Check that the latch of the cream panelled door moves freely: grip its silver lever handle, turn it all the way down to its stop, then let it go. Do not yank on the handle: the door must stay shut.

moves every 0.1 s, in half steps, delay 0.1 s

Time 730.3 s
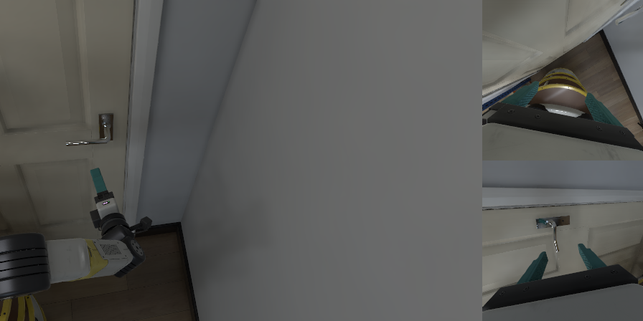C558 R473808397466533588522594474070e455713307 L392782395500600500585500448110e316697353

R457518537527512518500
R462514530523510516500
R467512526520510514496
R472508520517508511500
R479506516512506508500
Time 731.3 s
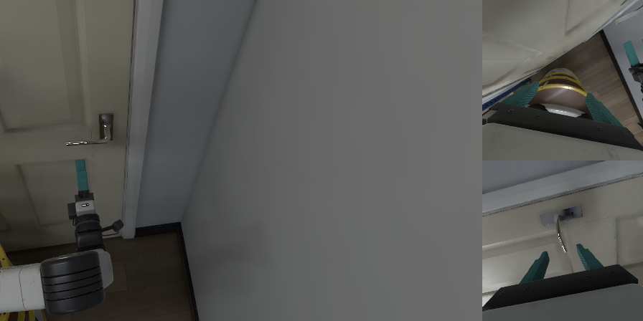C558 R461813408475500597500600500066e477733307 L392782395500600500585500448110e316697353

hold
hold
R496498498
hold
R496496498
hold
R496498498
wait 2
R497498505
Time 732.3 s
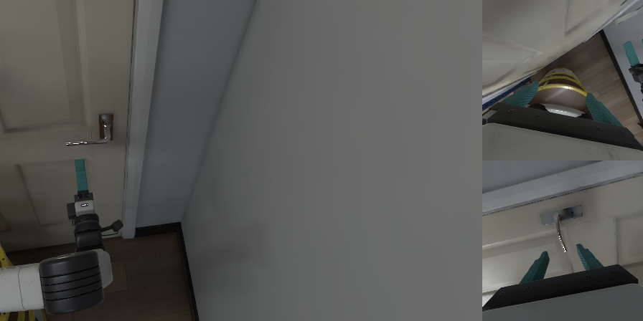C558 R460813408475500597500600500066e477732307 L392782395500600500585500448110e316697353

R496498513500500500496
R490498524501500498500
R487498534502500496493
R487498540501500494500
R487498540501500494500
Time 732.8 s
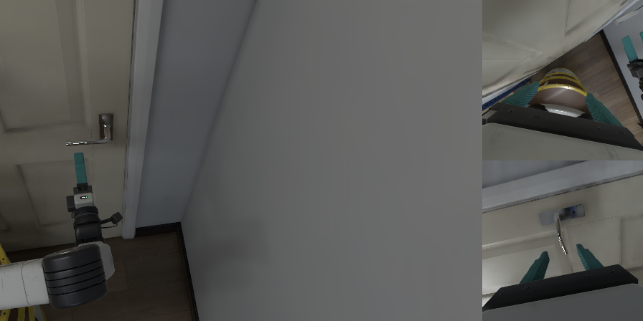C558 R459813414474500597502600501059e478734310 L392782395500600500585500448110e316697353

R487498540501500494497
R486498542500500496494
R485496544500500496500
R486496542503500495497
R486498538503500495500
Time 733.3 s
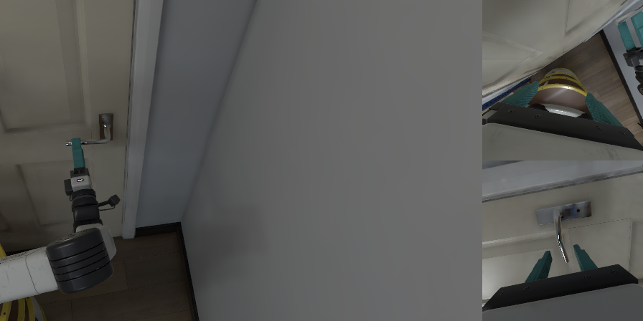C558 R455813426474500597507600502050e478735318 L392782395500600500585500448110e316697353

R488498532500502496500
R491498522
R494498513501500498500
R497498505
hold
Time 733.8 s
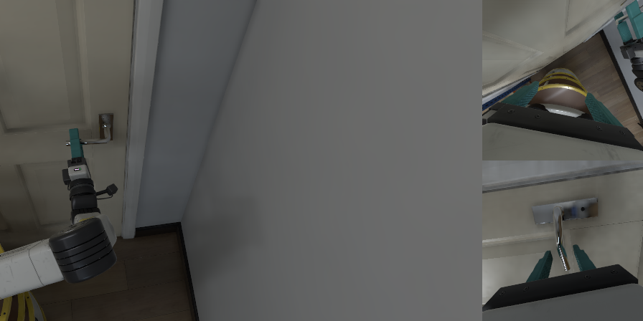C558 R453813433474500597509600503050e479737324 L392782395500600500585500448110e316697353

hold
R499498497500500500460
R499498497500500500460
R498498499500500500460
hold
R498500499500500500460
R496498498500500500479
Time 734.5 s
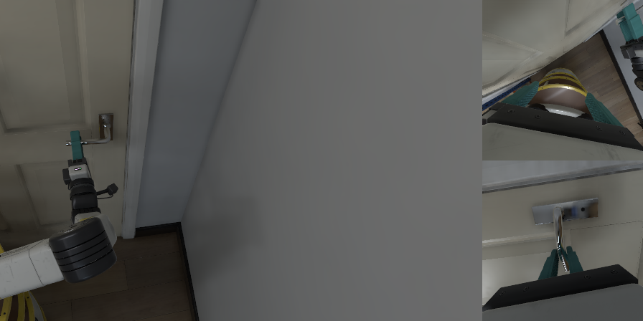C558 R453813433474500597510600502016e479737324 L392782395500600500585500448110e316697353

hold
hold
hold
hold
R498496499501500503500
R497498501501500498500
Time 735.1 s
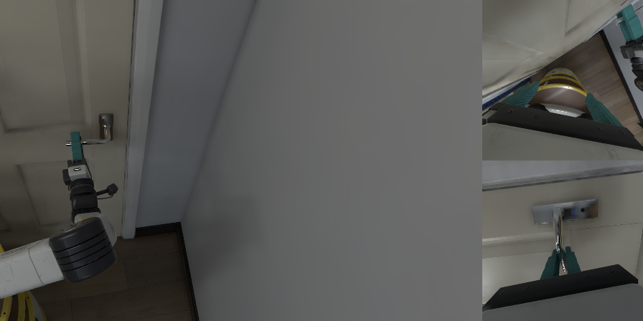C558 R453813433474501597512599503016e479737324 L392782395500600500585500448110e316697353

R497504501504500493500
R497510501504500487500
R500514500505500482500
R500516500505500480500
R502516501506500479500
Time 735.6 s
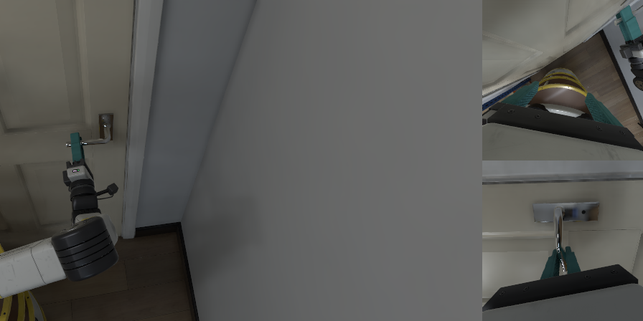C558 R453815433474500597523597506015e480739326 L392782395500600500585500448110e316697353

R502516501506500479500e513520504
R504516500506500479500
R504516500505500480500
R504516500505502480500
R506514501505502482500
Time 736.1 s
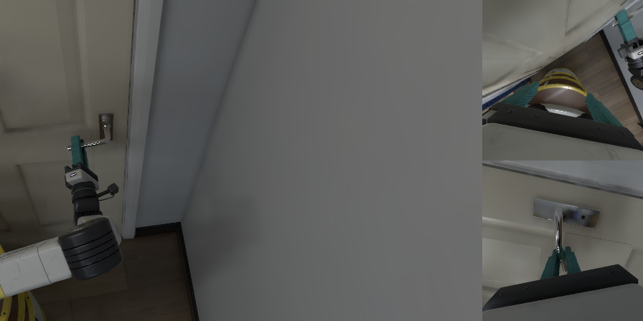C558 R454819434474500597540591511015e482742327 L392782395500600500585500448110e316697353

R504510500502502487500
R504504500502502492500
R503502499
hold
hold
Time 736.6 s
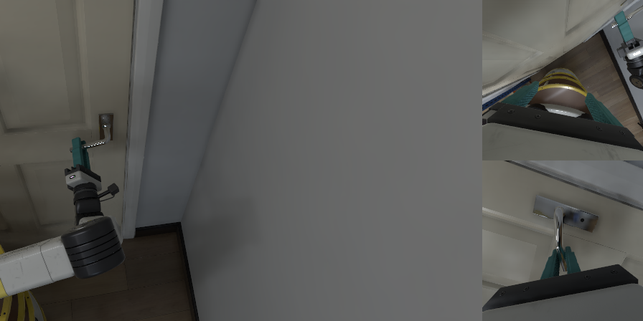C558 R455821434474500597549586513015e483744328 L392782395500600500585500448110e316697353

R504504500501500494500
R504506500503500490500
R504508500504500488500
R504508500503502490500
R504504500501502494500
hold
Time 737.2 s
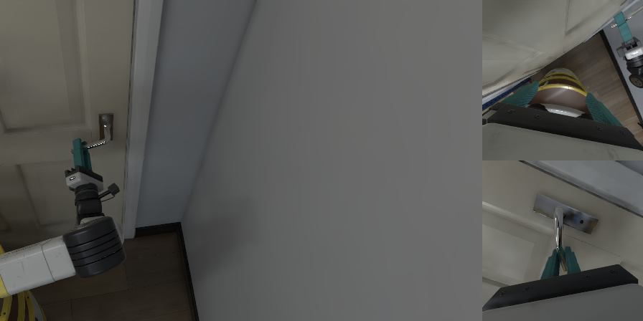C558 R456823434474500597556582515015e484745329 L392782395500600500585500448110e316697353

hold
R504502500503500495500
R504506500503500490500
R506506501504502488500
R506506501503502490500
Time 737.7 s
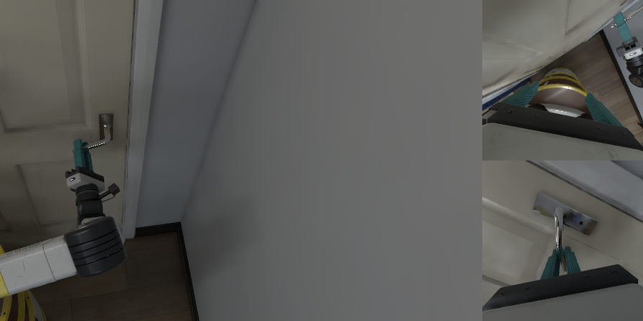C558 R456824434474500597560578516015e484746329 L392782395500600500585500448110e316697353

R504504500501502494500
hold
hold
R504502500503502495500
R506506501503502490500
R506506501504500488500
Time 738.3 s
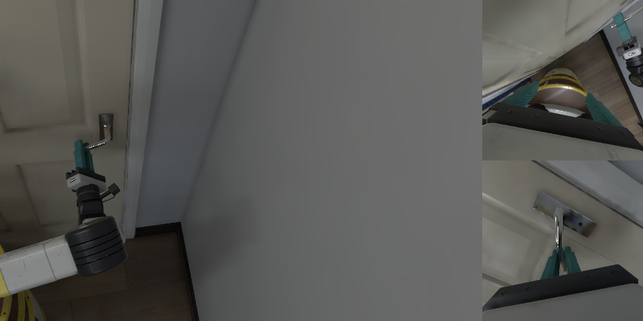C558 R457825434474500597564575517015e484747330 L392782395500600500585500448110e316697353

R506506501503500490500
hold
R503502499502502496500
hold
hold
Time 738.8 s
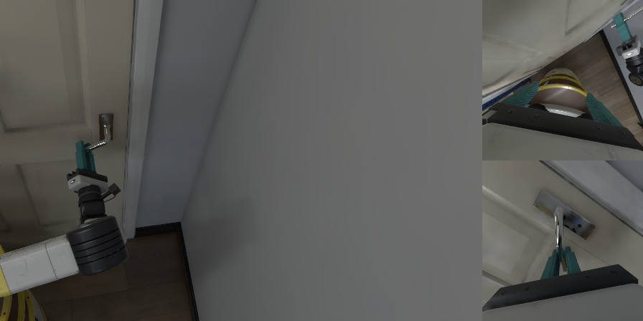C558 R458826434474500597569570519015e485748330 L392782395500600500585500448110e316697353

R504502502502502496500
R506504501503502490500
R506506501504500488500
R506504501503500490500
R506504501502502492500
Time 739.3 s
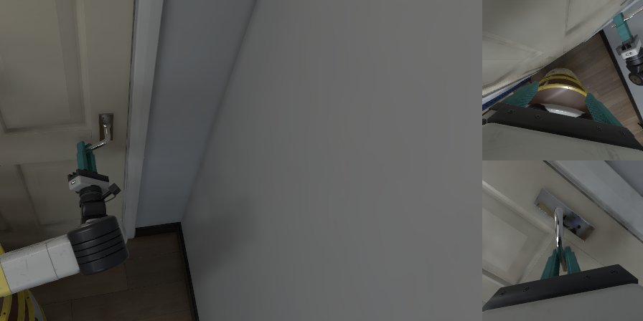C558 R458827435474500596572566520016e485749331 L392782395500600500585500448110e316697353

hold
hold
R508506502502502487500
R510508503503502486500
hold
hold
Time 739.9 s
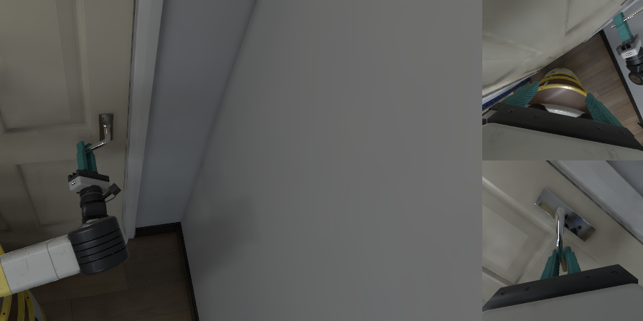C558 R458827435473498596574564522016e485749331 L392782395500600500585500448110e316697353

hold
R508506502498504495500
R504502500496504503500
R498496499495502511533
R494490499495502518500
R492484498493502523500
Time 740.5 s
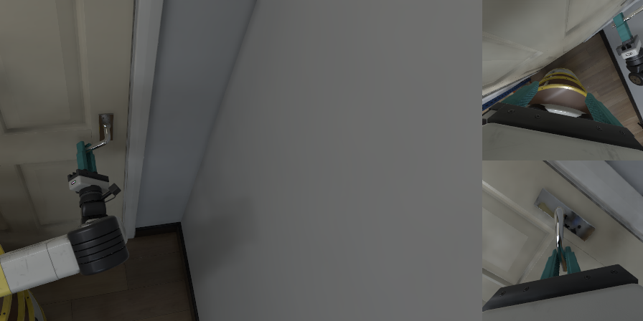C558 R458827435474499596569569519016e485748330 L392782395500600500585500448110e316697353

R488482496491500527500
R487480496493500528500
R488480496495500529500
R491480496493500528500
R491480496493500528500
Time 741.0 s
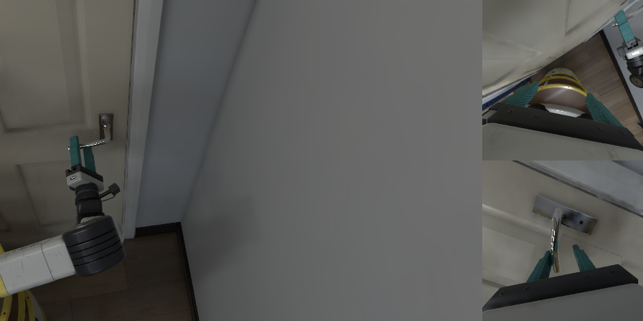C558 R455822434474500597549586513049e482743328 L392782395500600500585500448110e316697353

R488478496494500526500e496490487
R490478497494500526500
R493480496493500528500
R494480499495500524500
R496482500497500519500
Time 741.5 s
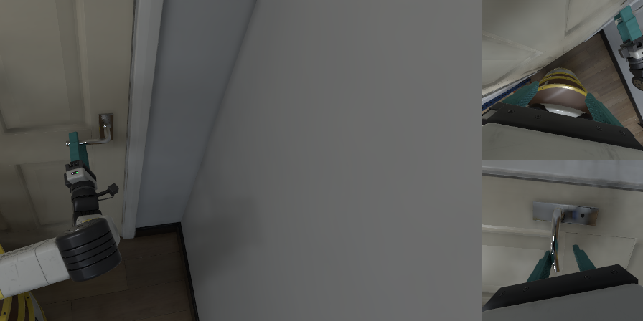C558 R454817433475500597527596507049e481740325 L392782395500600500585500448110e316697353

R496488498498500513500
R496492498498500508500
hold
hold
hold
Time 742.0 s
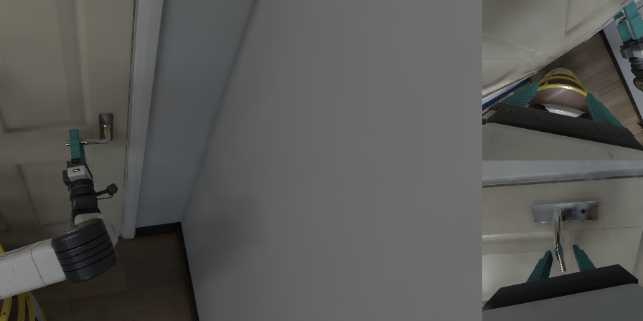C558 R453814433475500597516599504049e480738324 L392782395500600500585500448110e316697353

R501498494500500500504
R503498486500500500514
R505498471
R508498457500500500525
R510498449
R511500447501498498511
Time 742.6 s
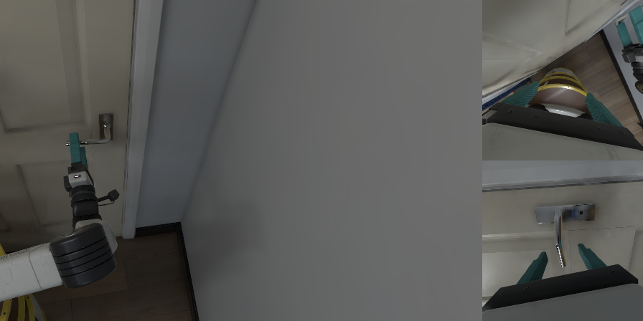C558 R455814428475500597516599504074e479736320 L392782395500600500585500448110e316697353

R512500445
R510498445500500500512
R509498446
R508496448500500500510
R509498451
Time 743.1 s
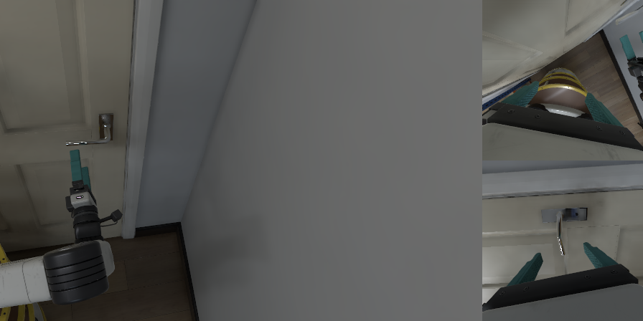C558 R459814413475500597516599504097e478733311 L392782395500600499585500448110e316697353

R509500455502498501503
R507500468
R504498479500500500500
R498498490
hold
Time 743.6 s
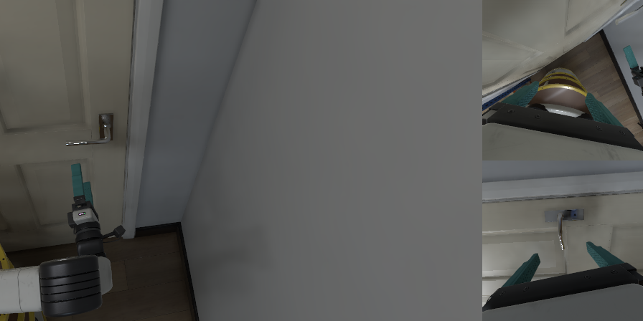C558 R462814402474500597516599504110e476732305 L392782395500600500585500448110e316697353

hold
R498498499
R498498499
hold
hold
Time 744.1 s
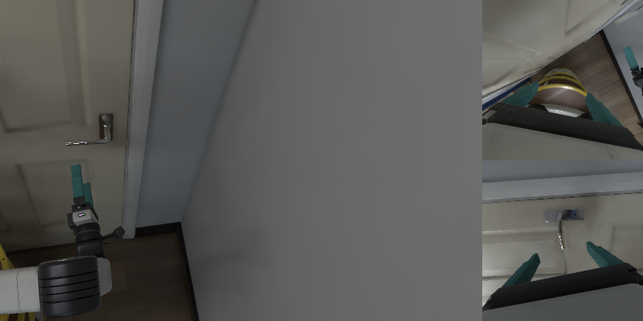C558 R462814402474500597516599504110e476732305 L392782395500600500585500448110e316697353

hold
hold
hold
hold
hold
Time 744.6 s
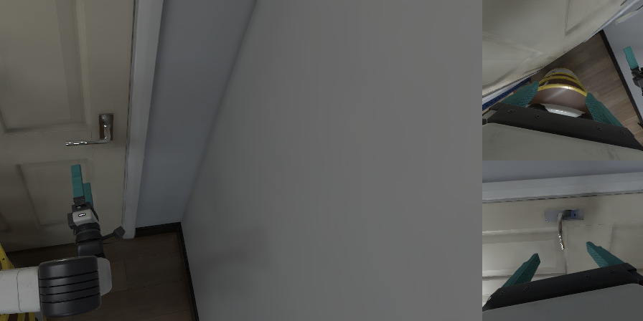C558 R462814402474500597516599504110e476732305 L392782395500600500585500448110e316697353

done
